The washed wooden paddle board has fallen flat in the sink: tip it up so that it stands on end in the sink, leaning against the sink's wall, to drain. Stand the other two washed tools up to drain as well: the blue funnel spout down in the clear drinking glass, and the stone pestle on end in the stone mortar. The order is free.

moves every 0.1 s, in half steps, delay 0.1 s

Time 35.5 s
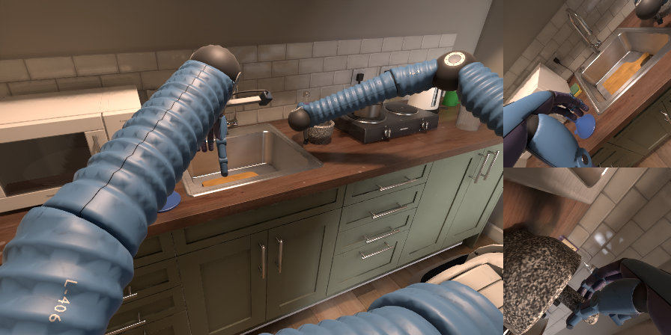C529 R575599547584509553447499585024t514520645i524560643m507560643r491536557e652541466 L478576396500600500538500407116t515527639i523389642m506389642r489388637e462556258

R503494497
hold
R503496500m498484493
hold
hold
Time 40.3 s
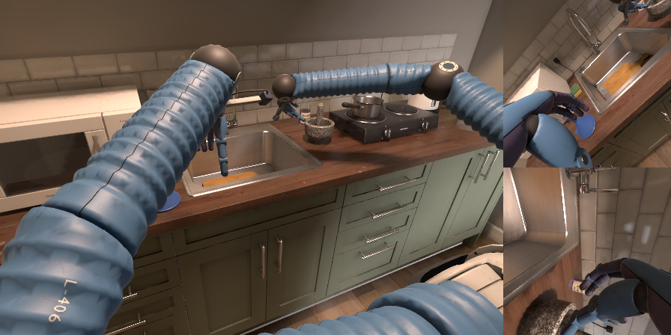C529 R548600535561573531455500590060t515504644i524579642m506579642r491531571e647549468 L478576396500600500538500407116t515527639i523389642m506389642r489388637e462556258

R480518495482506535500
R480520495483504533500
R481526497483504533500
R480530495482504535500
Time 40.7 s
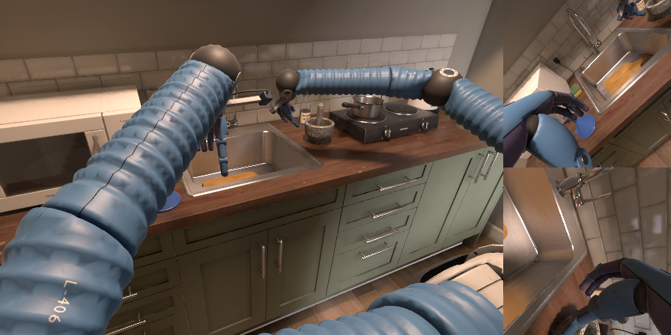C529 R542606534543588518459501591060t515504644i524579642m506579642r491531571e650555471 L478576396500600500538500407116t515527639i523389642m506389642r489388637e462556258

R479540494482506535500
R479550494482506535500
R479572494483504530500
R479588494487502526500
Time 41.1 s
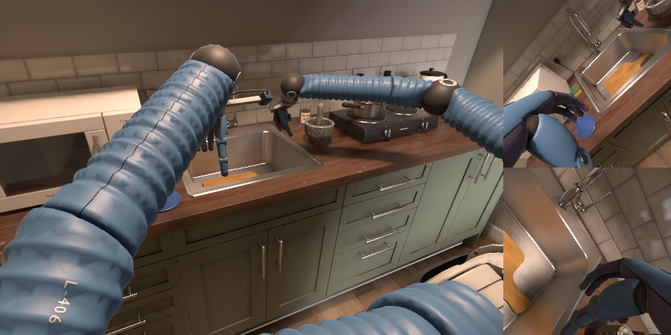C529 R536616532521598505462504592060t515504644i524579642m506579642r491531571e655563475 L478576396500600500538500407116t515527639i523389642m506389642r489388637e462556258

R481600494491502516500
R486604495
R487604493500500503500
R490602496
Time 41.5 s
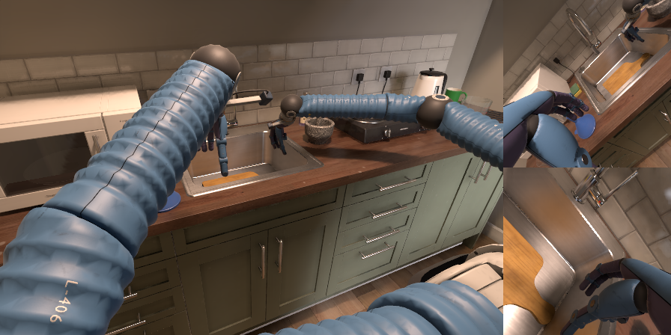C529 R531641531512599499462505592060t515504644i524579642m506579642r491531571e655579478 L478576396500600500538500407116t515527639i523389642m506389642r489388637e462556258

R497592497
R501584499
R501580499
R501574499
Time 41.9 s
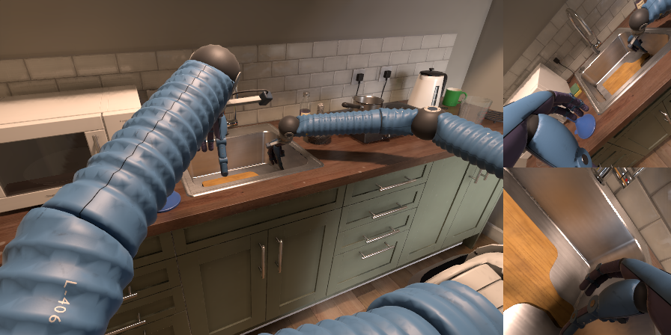C529 R530657531511599499462505592060t515504644i524579642m506579642r491531571e654587478 L478576396500600500538500407116t515527639i523389642m506389642r489388637e462556258

R501546499
R501512499
hold
hold
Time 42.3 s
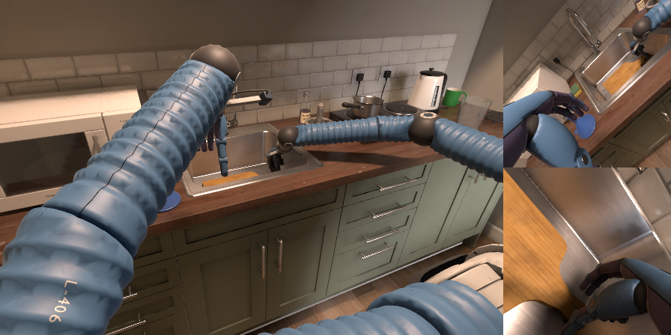C529 R530666531511599499462505592060t515504644i524579642m506579642r491531571e653592478 L478576396500600500538500407116t515527639i523389642m506389642r489388637e462556258

hold
R503500500
R503504500
R500506500
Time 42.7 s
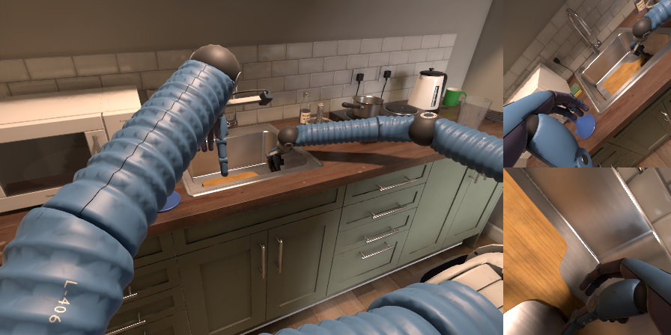C529 R530666531511599499462505592060t515504644i524579642m506579642r491531571e653592478 L478576396500600500538500407116t515527639i523389642m506389642r489388637e462556258

R500506500
R500506500
R503506500
R503506500
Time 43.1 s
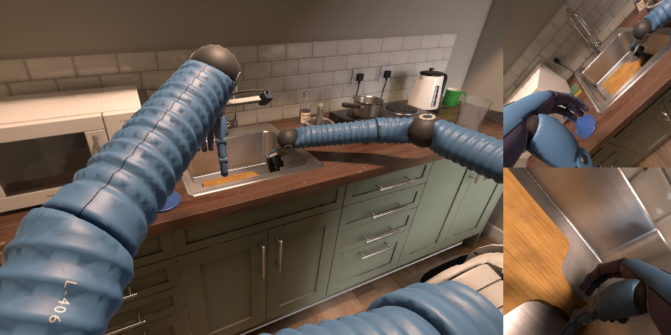C529 R530669531511599499462505592060t515504644i524579642m506579642r491531571e653593478 L478576396500600500538500407116t515527639i523389642m506389642r489388637e462556258

R503504500
R503506500
R503506500
R503506500
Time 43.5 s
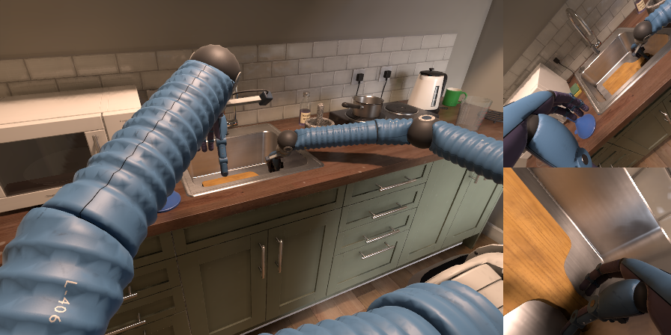C529 R530671531511599499462505592060t515504644i524579642m506579642r491531571e652594478 L478576396500600500538500407116t515527639i523389642m506389642r489388637e462556258

R501506499
R501506499
R501506499
R504508498
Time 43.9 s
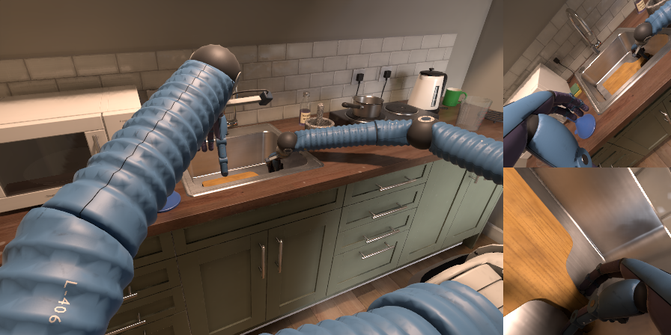C529 R530672531511599500462505592060t515504644i523578642m506579642r491531571e652595478 L478576396500600500538500407116t515527639i523389642m506389642r489388637e462556258

R503496500
hold
R501496499
hold
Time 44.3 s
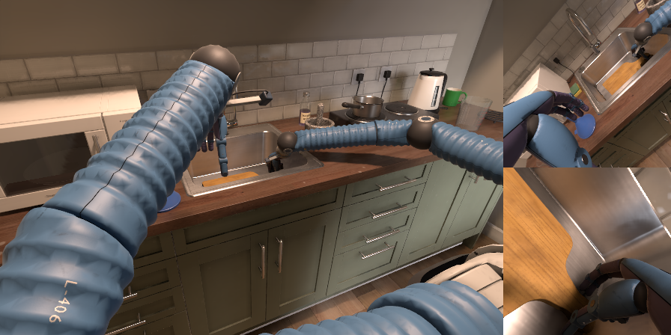C529 R529672531511599500462505592060t515504644i524578642m506579642r491531571e652595478 L478576396500600500538500407116t515527639i523389642m506389642r489388637e462556258

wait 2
Rt500501500i500498501m500497500
Rt500504500i500495500m500495500
R504498498m500495500
Rt500504500i500494500m500495500
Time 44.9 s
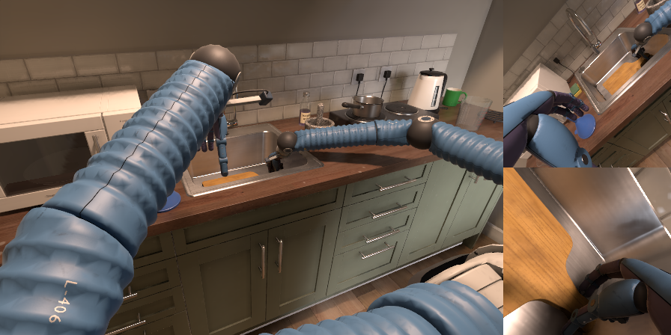C529 R529672531511599499462505592054t515506644i523576642m506575642r491531571e652595478 L478576396500600500538500407116t515527639i523389642m506389642r489388637e462556258

Rt500505500i500495500m500495500
Rt500505500i500495500m500495500
Rt500499500i500495500m500495500
Ri500495500m500499500
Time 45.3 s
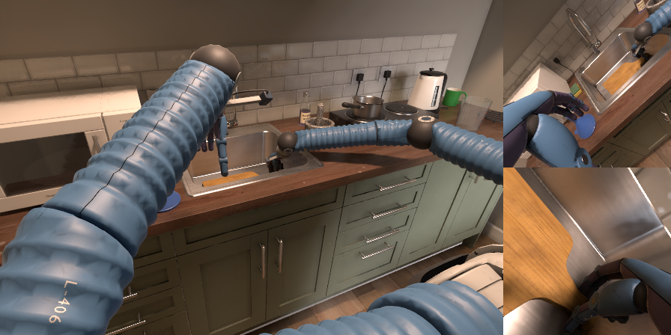C529 R530672531511599499462505592044t515511644i524570642m506571643r491531571e652595478 L478576396500600500538500407116t515527639i523389642m506389642r489388637e462556258

Ri500495500
Rt500507501i500498499m500496498
Rt501520502i499494498m500491497r500501497
Rt501531501i498489496m499486495r500500496
Rt501532500i498487496m499485495r500500496
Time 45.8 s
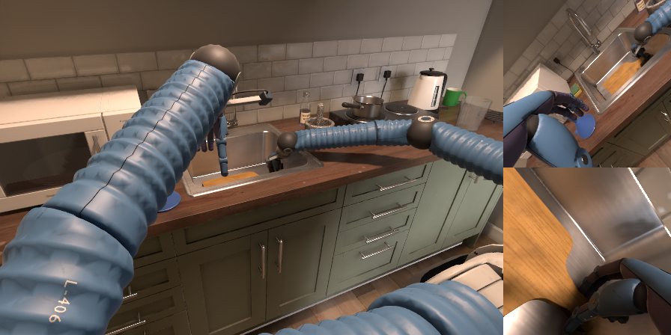C529 R530672531511599499462505592042t515511644i524567642m506569642r491532570e652595478 L478576396500600500538500407116t515527639i523389642m506389642r489388637e462556258

Ri499486496m499484495r500501496
Rt502530500m500484494r500501496
hold
Ri498486496r500501497
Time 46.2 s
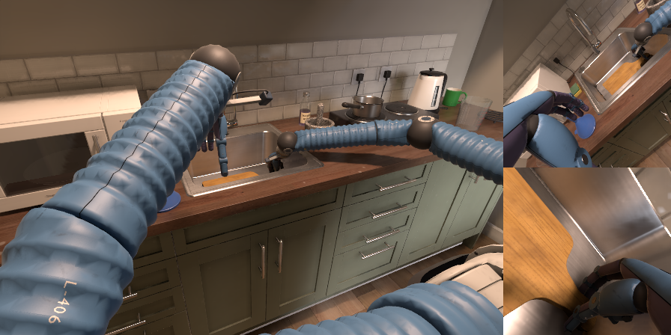C529 R530672531511599499462505592040t514513645i524567642m506569642r491533564e652595478 L478576396500600500538500407116t515527639i523389642m506389642r489388637e462556258

hold
R500482500501498496500r500501497
R497460497504498487500r500501497
R493432496508500480500
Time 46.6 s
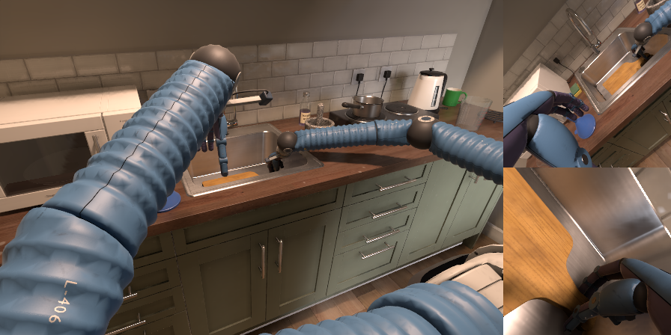C529 R530672531513599500462505592040t515513645i524567642m507569642r491534561e652595478 L478576396500600500538500407116t515527639i523389642m506389642r489388637e462556258

R493412493510500474500t502529500r500502498
R493402493513500471500
R496400496513500468500
R497400497514500467500
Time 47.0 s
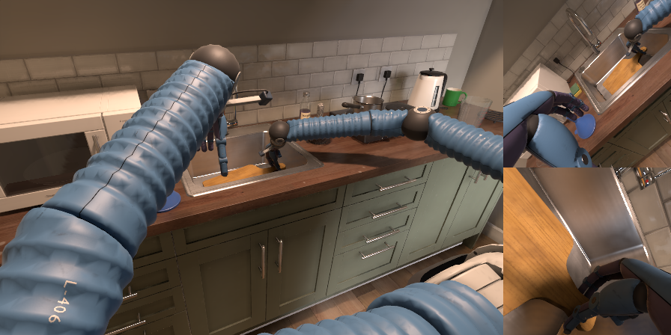C529 R529656531529595506462505592040t515513645i524567642m507569642r491536558e643584474 L478576396500600500538500407116t515527639i523389642m506389642r489388637e462556258

R501400499514500467500e432472467
R506402500514500467500e441498473
R511406502514500464500e445516474
R519408506514502464500e449506472
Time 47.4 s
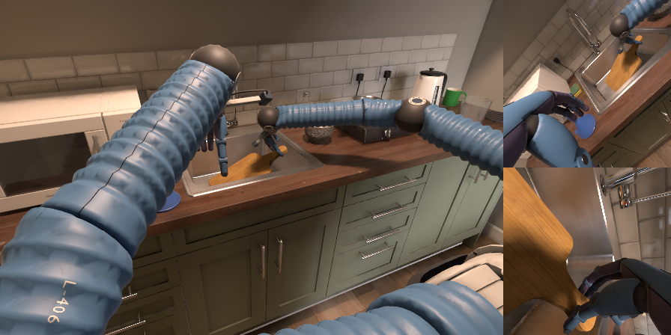C529 R530636531550585515464505593040t515514645i524567642m507569642r491536558e632576469 L478576396500600500538500407116t515527639i523389642m506389642r489388637e462556258

R527410509514502464500
R537414513516500465500
R543420512517500464500e481484485
R540426513515500463500e478494485
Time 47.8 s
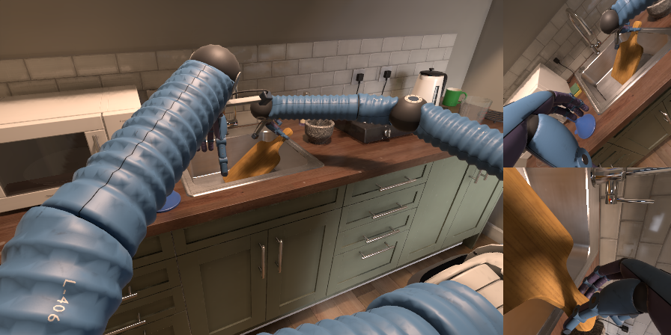C529 R536618534570568523465504594040t515514645i524567642m507569642r491536558e627572465 L478576396500600500538500407116t515527639i523389642m506389642r489388637e462556258

R532434510514500464500
R523434508514500464500
R519434503515500463500
R514444502514500464500
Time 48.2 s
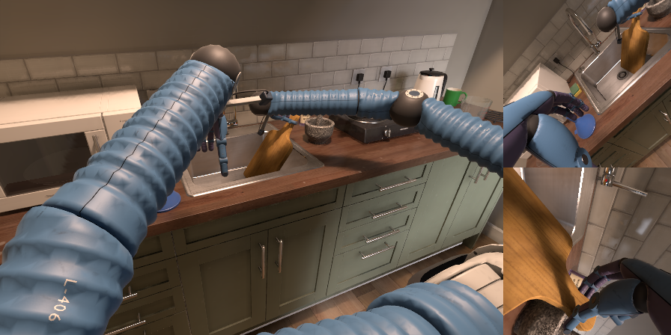C529 R543603537584545529466503594040t515513645i524567642m507569642r491536558e625567463 L478576396500600500538500407116t515527639i523389642m506389642r489388637e462556258

R511454502514500467500e469502480
R510466501513500471500e474514487
R507478498509498478500t500529500m499485495e478522491 Le497506503
R504484498507500487500e481520491
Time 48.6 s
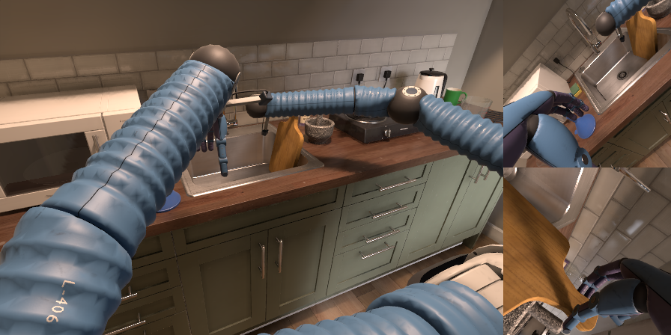C529 R545593538592521532467502594040t516514645i524567642m507569642r491536558e621565460 L478576396500600500538500407116t515527639i523389642m506389642r489388637e462555258

hold
R504494498501500499500
hold
hold
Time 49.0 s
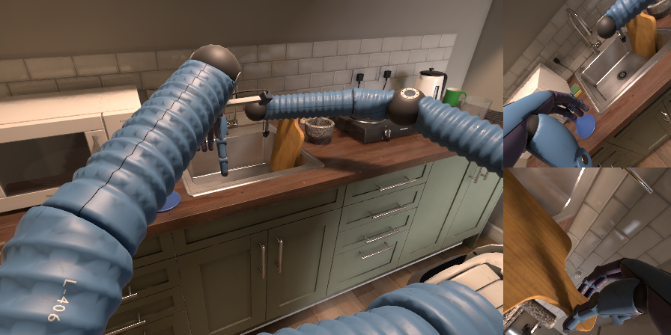C529 R545591538593514533467501594039t516514645i524567642m506569643r491536558e620566459 L478576396500600500538500407116t515527639i523389642m506389642r489388637e462555258

hold
hold
Rt499528500
R507496498
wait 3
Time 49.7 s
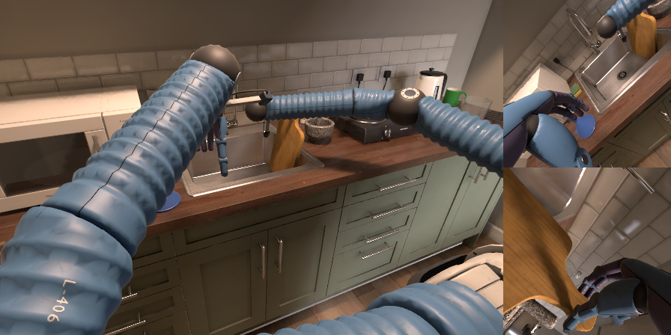C529 R546591538593514533467501594039t516514645i524567642m506569643r491536558e621566460 L478576396500600500538500407116t515527639i523389642m506389642r489388637e462555258

R503498497
R503502497500498500500
R504504498
R506504497
R506504497500498500500t498527500
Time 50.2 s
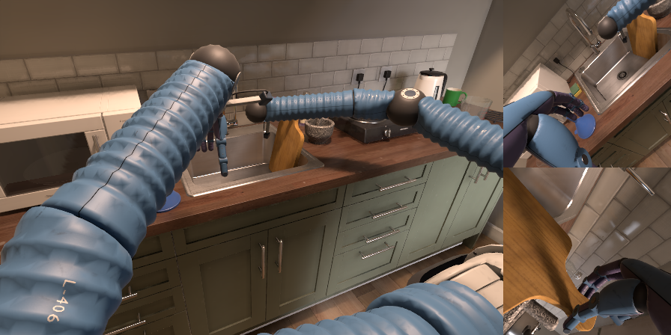C529 R545592538593514534466501594039t516514645i524567642m506569643r491536558e621566460 L478576396500600500538500407116t515527639i523389642m506389642r489388637e462555258

R504504498
hold
hold
R503498497
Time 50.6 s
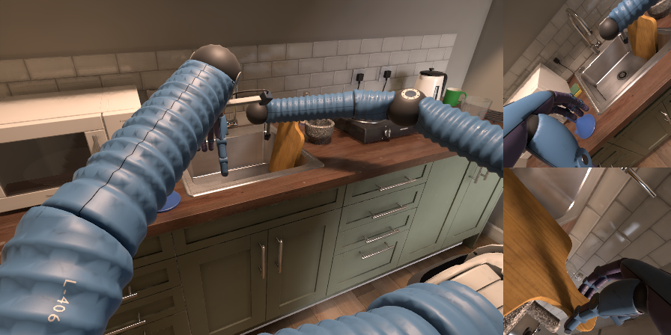C529 R546594538593514534465501594039t514514645i523568642m506570643r491536558e622567461 L479576396500600500538500407116t515527639i523389642m506389642r489388637e462555258

hold
hold
R504494498500500500500t501527499
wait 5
Rt502527501
hold
Rt501519501i499490497m500489497
Rt500505500i500497499m500497499
Rt499499499i500501500m499500500
Rm500501500
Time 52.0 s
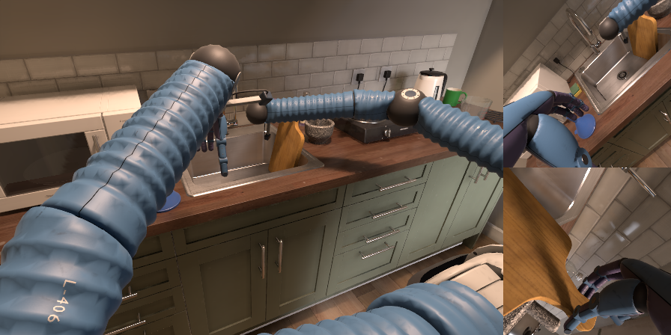C529 R546594538593514534465501594042t514512644i524569642m506571643r491536558e622567461 L478576396500600500538500407116t515527639i523389642m506389642r489388637e462555258

Rt499500500i500501500
Rt500499500m500501500
Rt500497500i500503500m500503499
Rt500493499i500507500m500507499r500498504
Rt501492499i500509500m500507499r500498506
Rt501495499r500498506
